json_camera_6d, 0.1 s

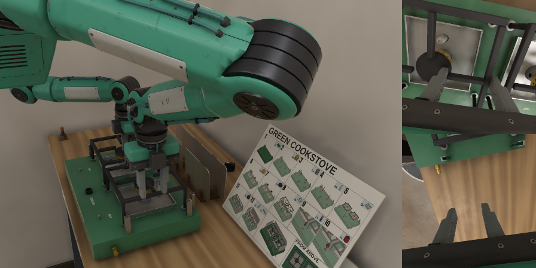R -109 127 867, -3 90 43, 90 -17 41, 40. L -230 58 1208, -3 90 43, 44 40 -80, 67. Base. Camera 717, 3 -91 -42
{"right": {"position": [-0.109, 0.127, 0.867], "rotation": [-0.445, -0.392, 0.805, 0.895, -0.167, 0.414], "gripper": 0.040}, "left": {"position": [-0.230, 0.058, 1.208], "rotation": [0.896, -0.168, 0.410, 0.442, 0.397, -0.804], "gripper": 0.067}, "base": [0.000, 0.000, 0.000]}

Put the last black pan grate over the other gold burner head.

{"right": {"position": [-0.110, 0.127, 0.867], "rotation": [-0.445, -0.392, 0.805, 0.895, -0.167, 0.414], "gripper": 0.040}, "left": {"position": [-0.230, 0.057, 1.208], "rotation": [0.896, -0.167, 0.410, 0.442, 0.395, -0.805], "gripper": 0.057}, "base": [0.000, 0.000, 0.000]}
